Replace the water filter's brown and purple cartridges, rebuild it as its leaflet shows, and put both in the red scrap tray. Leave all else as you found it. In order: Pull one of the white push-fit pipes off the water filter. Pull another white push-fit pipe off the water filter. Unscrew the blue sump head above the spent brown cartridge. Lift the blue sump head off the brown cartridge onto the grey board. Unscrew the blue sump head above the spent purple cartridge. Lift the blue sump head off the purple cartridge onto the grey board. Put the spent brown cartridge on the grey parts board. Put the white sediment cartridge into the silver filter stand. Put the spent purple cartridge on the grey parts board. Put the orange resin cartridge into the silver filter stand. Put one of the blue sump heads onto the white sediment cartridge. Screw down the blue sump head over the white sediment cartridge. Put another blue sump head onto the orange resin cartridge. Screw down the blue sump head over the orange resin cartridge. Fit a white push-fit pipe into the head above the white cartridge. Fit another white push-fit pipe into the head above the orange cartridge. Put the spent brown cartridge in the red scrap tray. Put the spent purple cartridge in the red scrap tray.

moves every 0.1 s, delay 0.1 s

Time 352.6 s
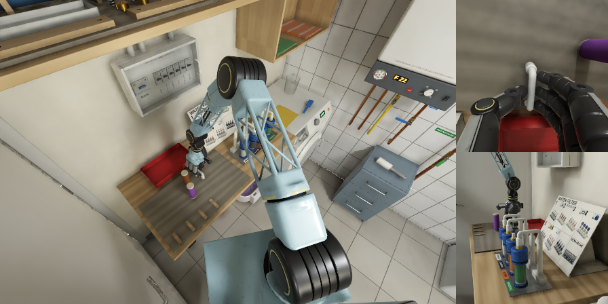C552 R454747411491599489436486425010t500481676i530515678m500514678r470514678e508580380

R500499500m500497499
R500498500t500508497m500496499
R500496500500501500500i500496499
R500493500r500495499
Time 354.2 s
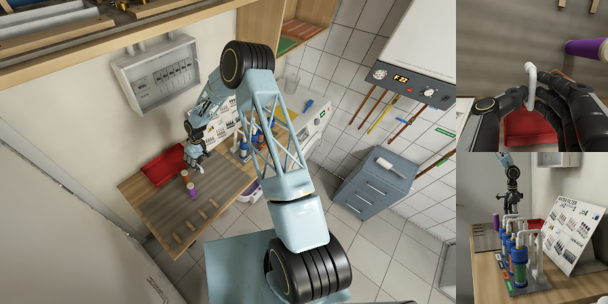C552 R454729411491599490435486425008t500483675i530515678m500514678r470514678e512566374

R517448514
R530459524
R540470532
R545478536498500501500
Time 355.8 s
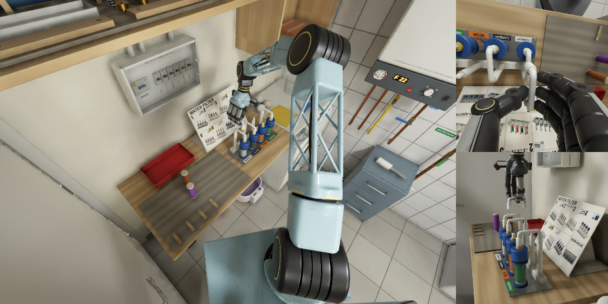C552 R517690461488598487434483427008t500483675i530515678m500514678r470514678e556562376

R547501538
R548501539500501500500
R546502538
R541514532
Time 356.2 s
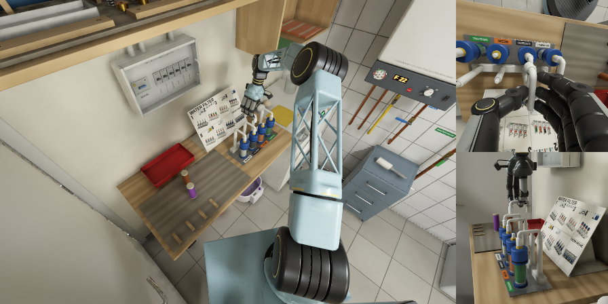C552 R538690478487598486434481427008t500483675i530515678m500514678r470514678e564580383

R532526525500500500500
R518531515
R506527507
R499516501
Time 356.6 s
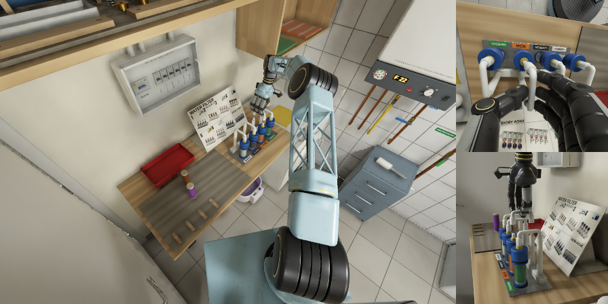C552 R550699487487598485434480428008t500483675i530515678m500514678r470514678e566595388

hold
R500500499501500500500
R500500500
hold
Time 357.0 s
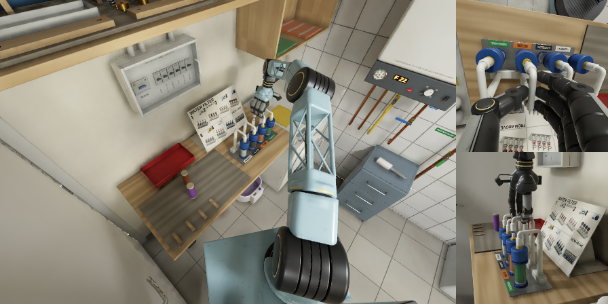C552 R550702487487598486434481427008t500483675i530515678m500514678r470514678e566595388

hold
hold
hold
R499499500
hold
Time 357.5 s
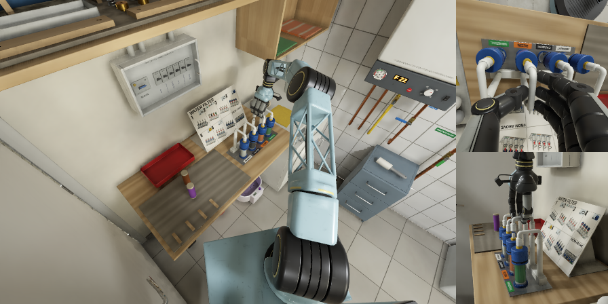C552 R550702487487598486434481427008t500483675i530515678m500514678r470514678e566595388

hold
hold
R501503499500500501500t500506498m500496498r500495498
R501506499499500502500
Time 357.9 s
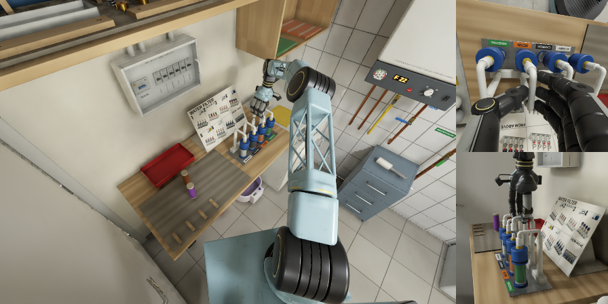C552 R549702487486598486434481427008t500483675i530515678m500514678r470514678e566595388

R501508499
R500509500
R500509499
R500508499
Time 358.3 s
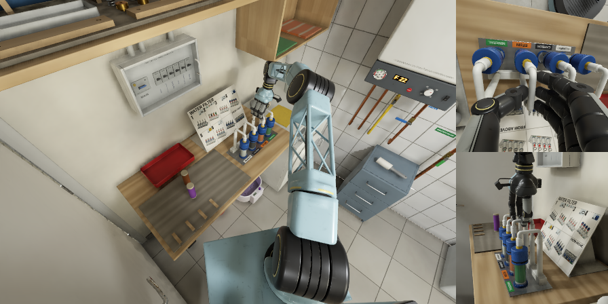C552 R550705487485598485434479428008t500483676i530515678m500514678r470513678e566598389

R500505500
hold
hold
hold
Rt500513495i500492497m500493497r500492497
